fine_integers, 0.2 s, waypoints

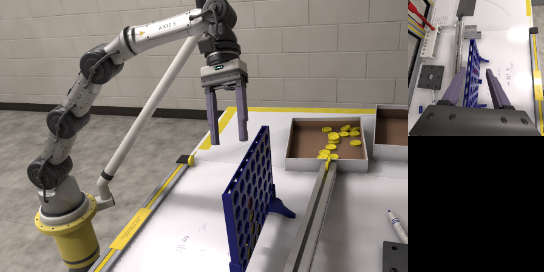R 443 347 286, 53 -27 -80, -68 -70 -21, 46. Camera 1045 93 626, -84 29 -45, 38 91 -14
44290,34693,28605,26942,-12074,9711,4627

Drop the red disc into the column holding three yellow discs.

41646,32798,30244,27980,-12567,9107,6139
